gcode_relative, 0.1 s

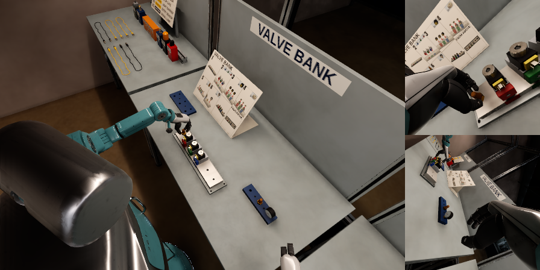R 481 -260 173, 50 18 -85, 45 78 44, 30, tips 15 24 125, 24 69 125, 6 69 125. L 457 457 61, 0 0 -100, -99 -10 0, 20, tips 16 -28 125, 24 -64 125, 5 -63 125. Base. Camera 182 -229 977, 30 53 -79, 87 -49 0

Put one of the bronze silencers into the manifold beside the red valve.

T1 G91 G1 X0.0 Y0.0 Z0.0 A0.0 B0.0 C0.0 S30.0
T2 G91 G1 X0.0 Y0.0 Z0.0 A0.1 B-0.2 C10.9 S11.2
T2 M100 (index) 0.5 -2.7 -0.3
